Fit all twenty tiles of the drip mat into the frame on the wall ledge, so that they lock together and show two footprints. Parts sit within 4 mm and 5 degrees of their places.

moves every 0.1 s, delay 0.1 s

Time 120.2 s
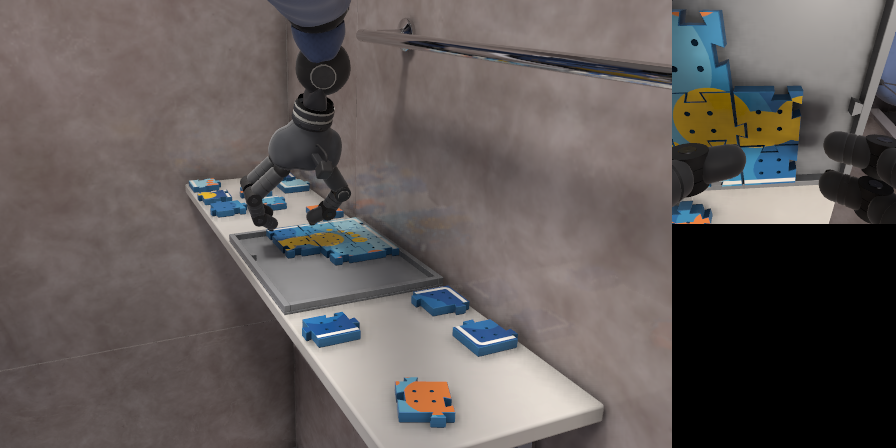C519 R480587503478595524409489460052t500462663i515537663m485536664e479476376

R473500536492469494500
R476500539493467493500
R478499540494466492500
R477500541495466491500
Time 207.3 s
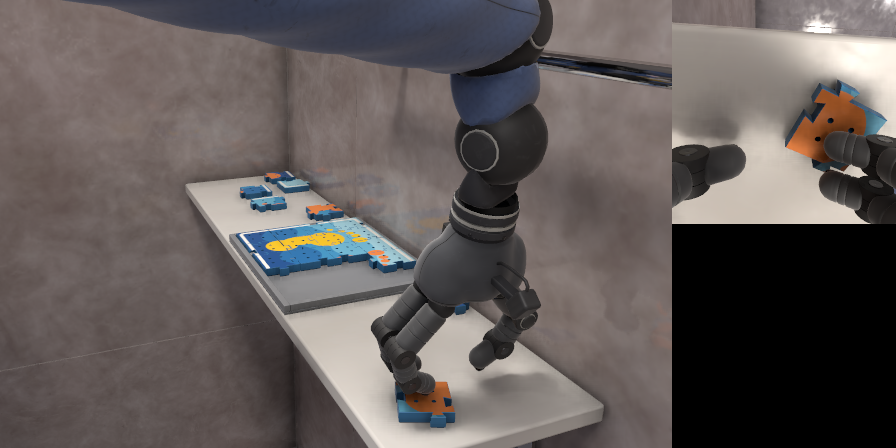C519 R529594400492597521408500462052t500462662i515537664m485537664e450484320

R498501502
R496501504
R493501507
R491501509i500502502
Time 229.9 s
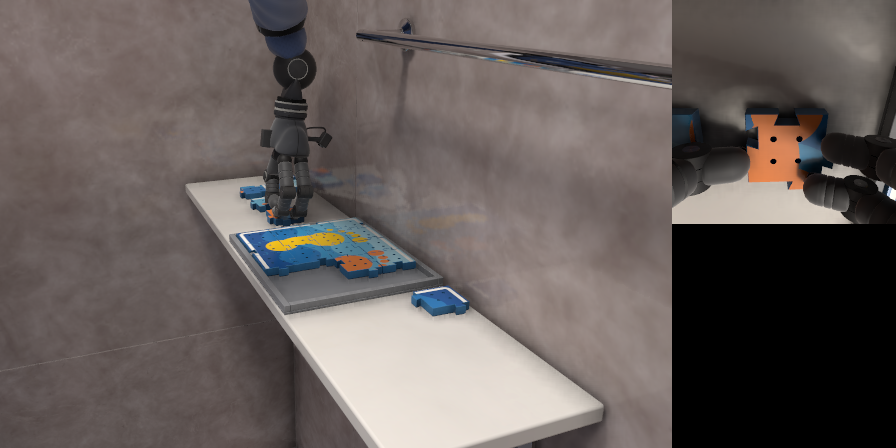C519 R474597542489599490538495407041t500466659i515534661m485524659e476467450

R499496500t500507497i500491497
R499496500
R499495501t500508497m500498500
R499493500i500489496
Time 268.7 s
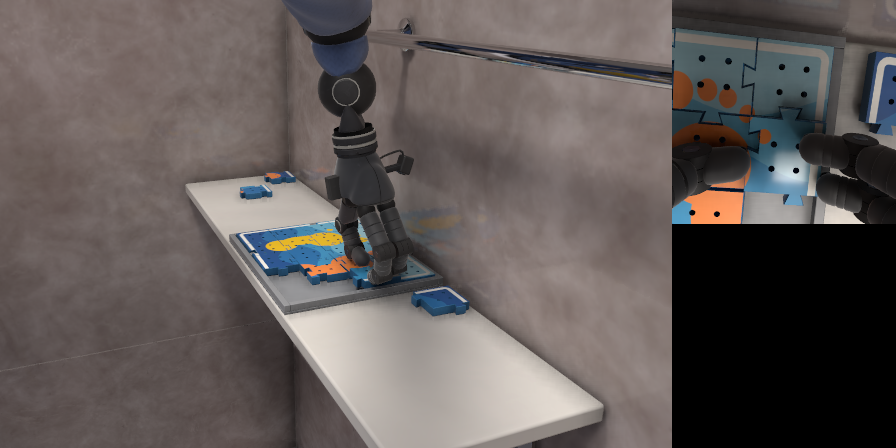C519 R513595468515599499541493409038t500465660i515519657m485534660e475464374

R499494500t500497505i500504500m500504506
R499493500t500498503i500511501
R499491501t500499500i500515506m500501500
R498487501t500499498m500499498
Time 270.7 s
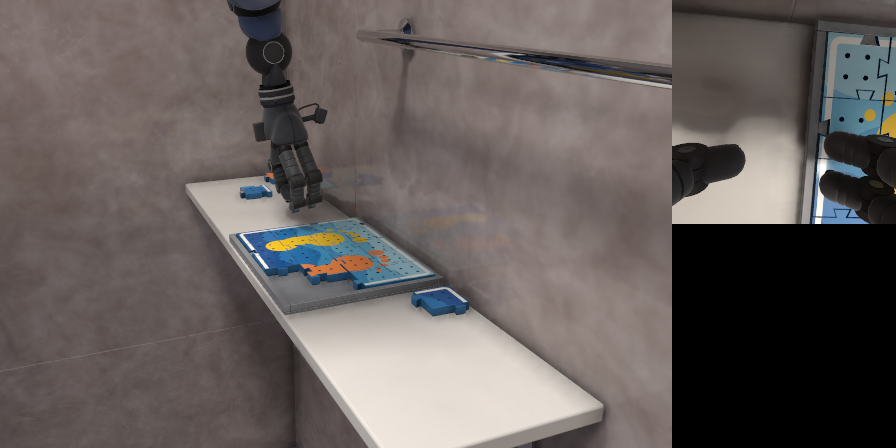C519 R481589534515599500539494408053t500461663i515537664m485537664e477460436

R473498555501501499500
R473497555
R475499553e482505551
R476500552
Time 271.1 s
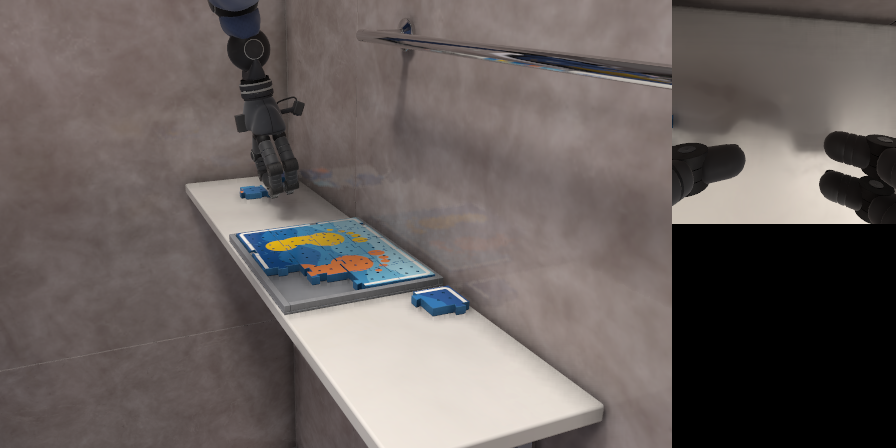C519 R470589557516599500538494408053t500461663i515537664m485537664e472462458

R476501549e476500549
R478502542501501500500e474492544
R482501534
R489502521
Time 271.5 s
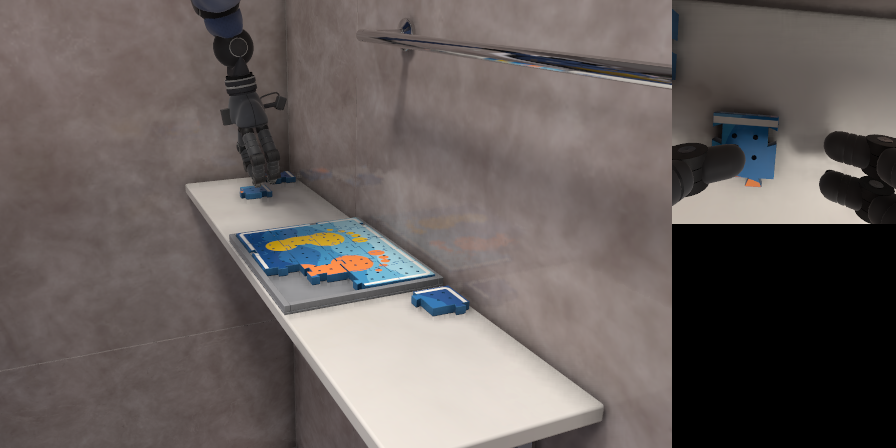C519 R460590578515599500537494407053t500461663i515537664m485537664e461461479

R494505510
R498503503
hold
hold
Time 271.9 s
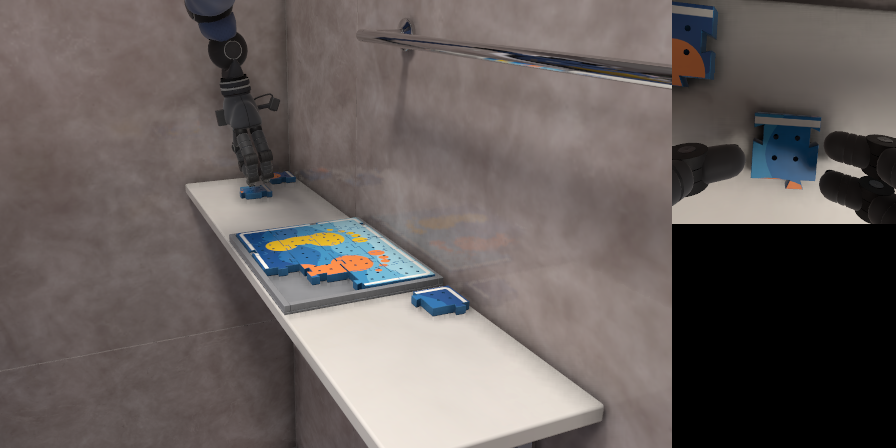C519 R458592584515599500537494407053t500461663i515537664m485537664e458462485

hold
R500503499
R501507498499500499500
R502509498
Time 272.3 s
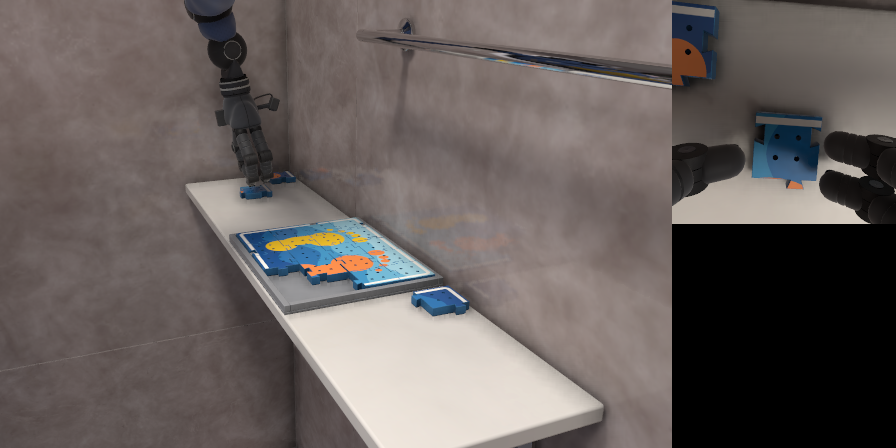C519 R457592584516599500537495407053t500461663i515537664m485537664e459463485

R501509499
R500508500500501500500
R499505501
hold
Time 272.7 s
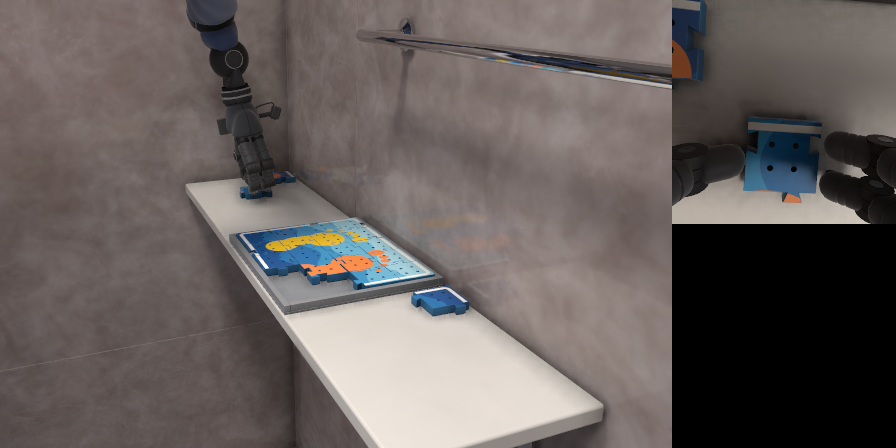C519 R458596583516599499536494407053t500461663i515537664m485537664e459465486

R498499500
hold
R499499500
hold
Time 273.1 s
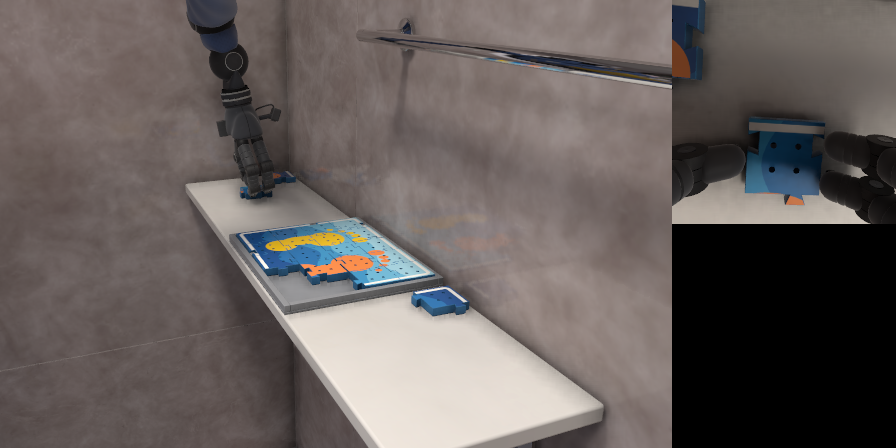C519 R458597583516599499536494407053t500461663i515537664m485537664e459466486

hold
Rt500509496i500492497m500492497
Rt500513496i500488497m500488497
Ri500489497m500489497
Rt500497501i500504501m500501500
Rt500498500i500506501m500498499
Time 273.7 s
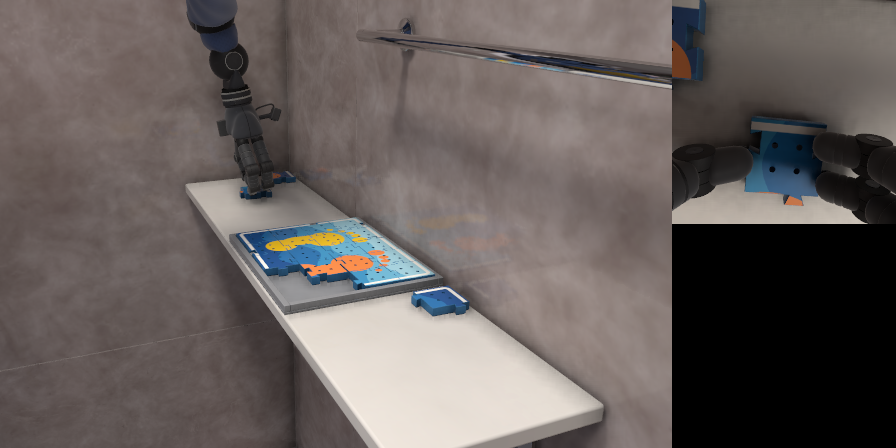C519 R458597584516599499536494407040t500467661i515527661m485534663e459466486

Rt500499500
Rt500503497i500499497m500497497
hold
hold
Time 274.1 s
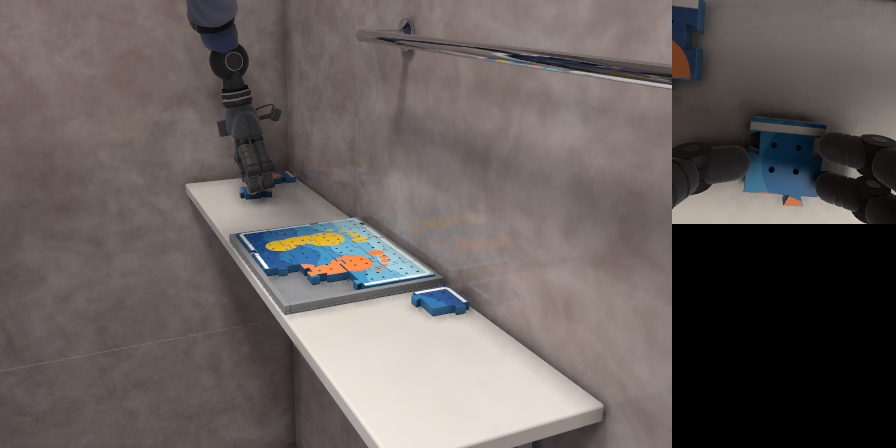C519 R458597583516599499536494407044t500465660i515531661m485534661e459466486

Rm500496498
Rt500505498i500498500m500493498
R499498499
R499497499
R498497499t500506498i500498500m500492498
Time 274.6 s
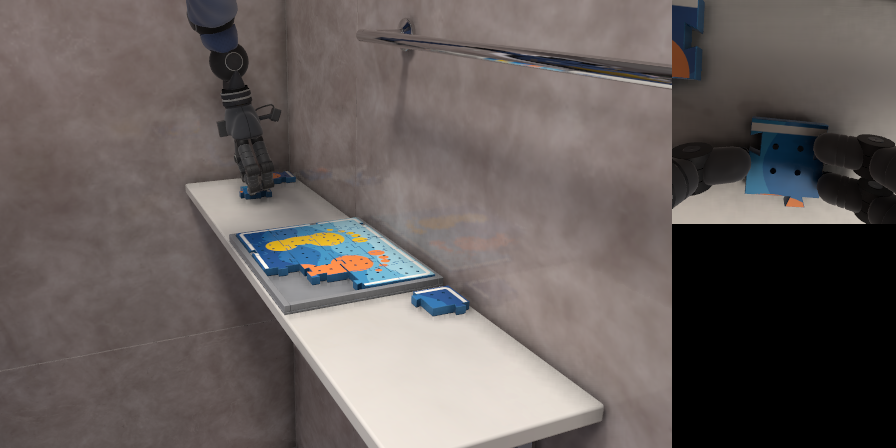C519 R458597583516599499536494407043t500466659i515529659m485535661e459466486

R498497500
R499497500t500507497i500497499m500490497
R499496500
R499496500t500508497m500489496
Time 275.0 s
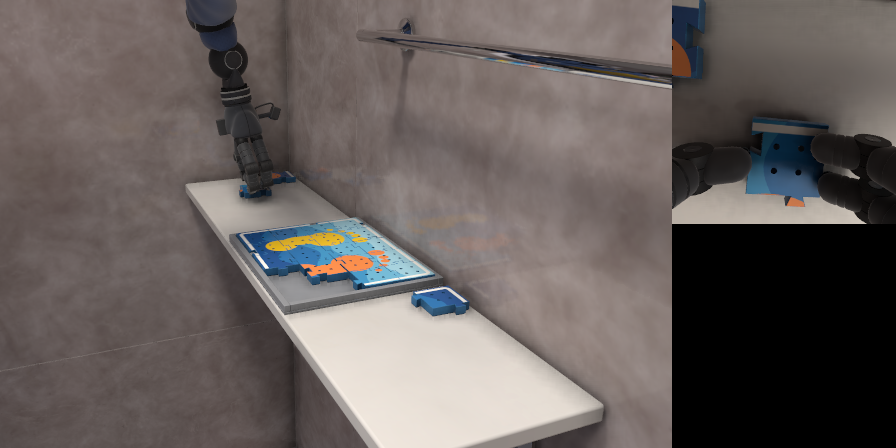C519 R458596583516599499536494407041t500466659i515527659m485535661e459465486

R499494500
R499491501t500509497i500498499m500488496
R499489501
R499489500t500510496i500497499m500486495
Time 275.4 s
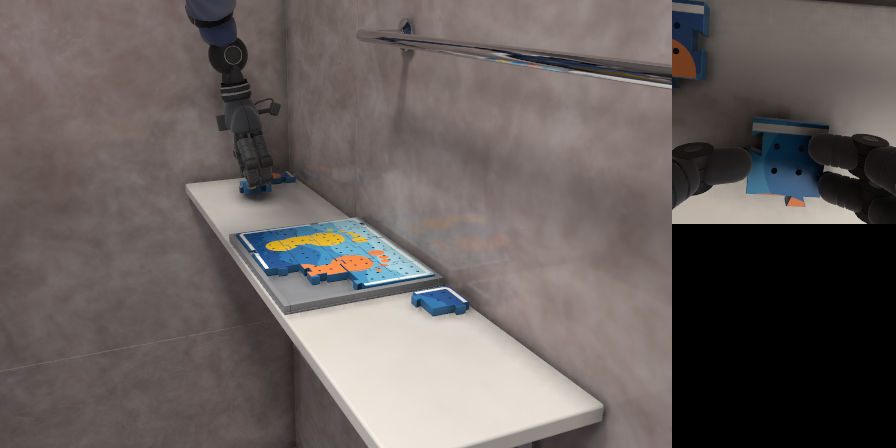C519 R458593583516599499536494407040t500467659i515525658m485535661e459464486

R499491500
R499495500
hold
hold
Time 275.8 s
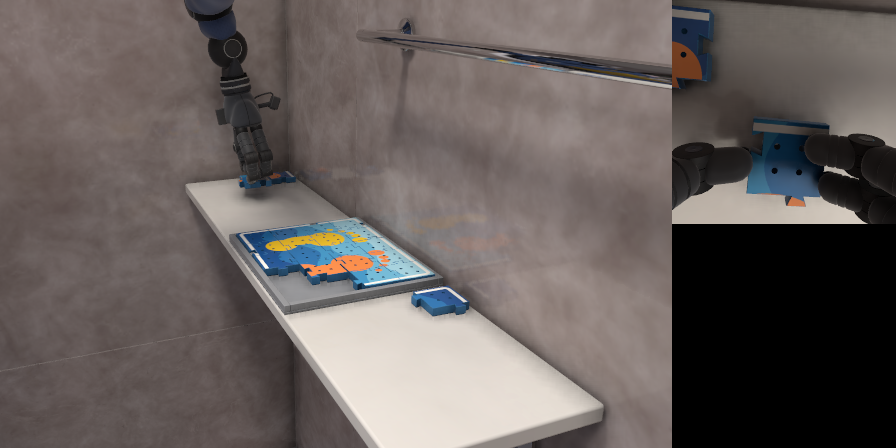C519 R458591583516599499536494407039t500467659i515523657m485535661e458462485

R500494498
R502490493500502500500
R507491480500508500500
R512495465500513500500
R516499453500516501500
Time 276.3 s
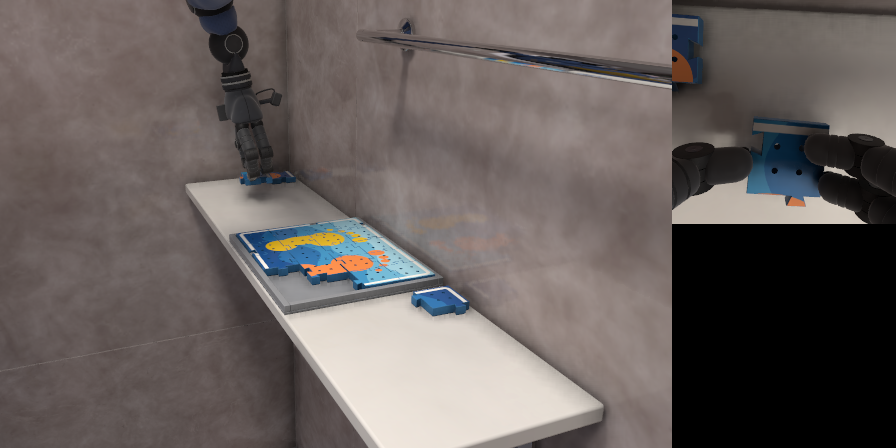C519 R459588579516599499531494405039t500467659i515523657m485535661e460460481

R517501447499518501500e517492462
R517502445499519501500e512485464
R517500447499520500500e513489462
R517499446499520500500e516499458
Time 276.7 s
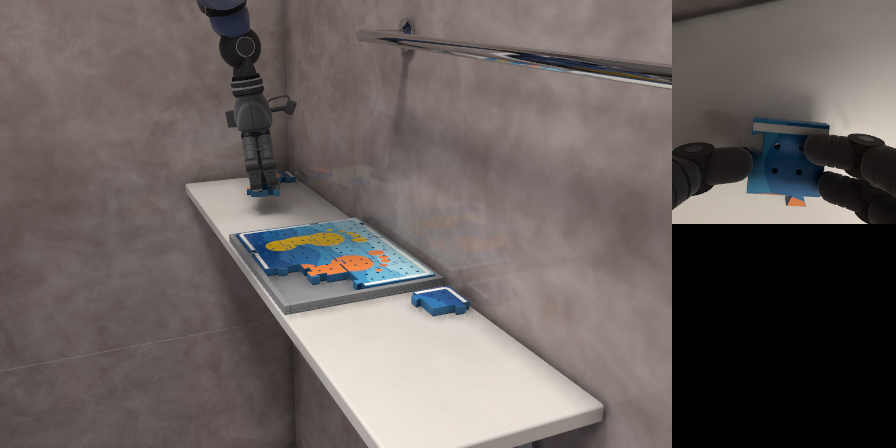C519 R467589558514599495506494400039t500467659i515523657m485535661e467457465

R516499447499520501500e516503457
R517498446499520501500e515503454
R518497446499519501500e513502453
R518499445499519501500
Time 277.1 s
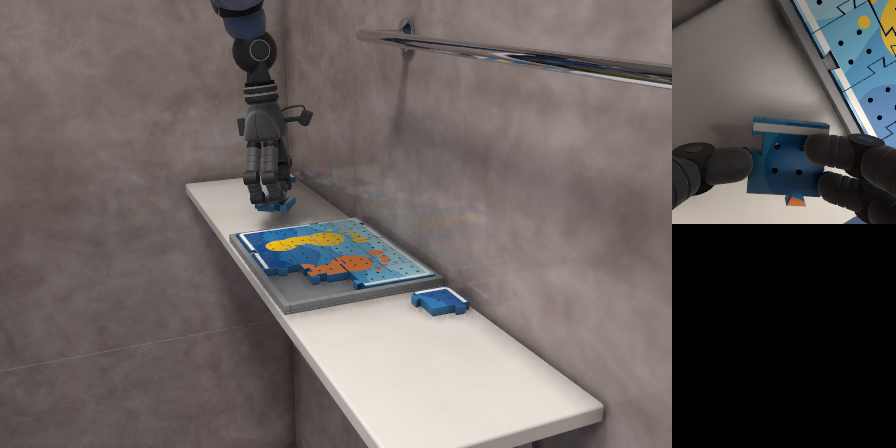C519 R474589535512599491477494403039t500467659i515523657m485535661e474456445

R518500446499519500500
R518500447499519500500
R517499449499519501500e506505453
R517499450499519501500e501495458
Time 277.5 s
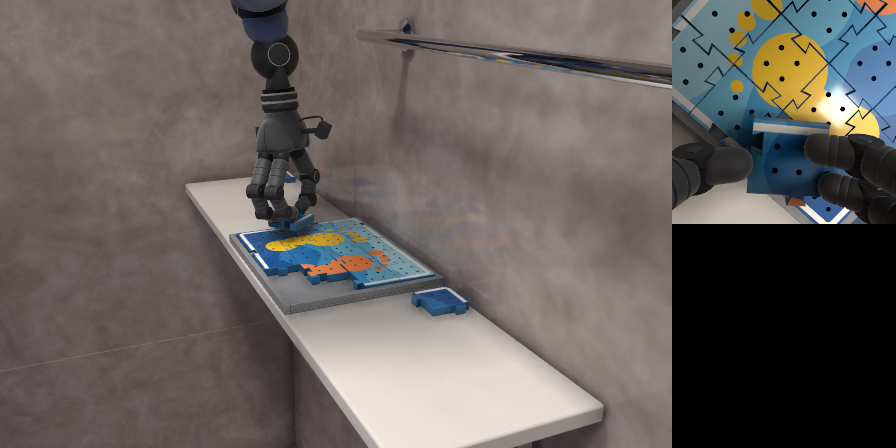C519 R482589511508599488450494413039t500467659i515523657m485535661e478457423

R518499450499520500500t500507498i500502501m500488496e497488461
R519497449500520500500t500508497i500501501m500487495e496491457
R520497447500519500500t500509497m500486495e497500452
R520499448500518501500t500510496i500499500e498507452
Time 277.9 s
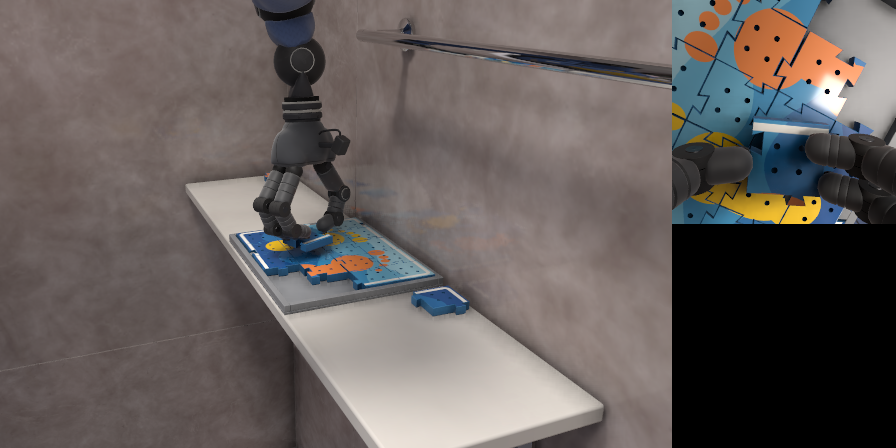C519 R490589489504599487427493431039t500467659i515523658m485535661e477454404

R519502451499518501500m500485494e498510456
R516502458499516500500e497509464
R513502467499512500500t500509497m500486495e497508472
R509504482500507500500t500508497i500501500e499507486
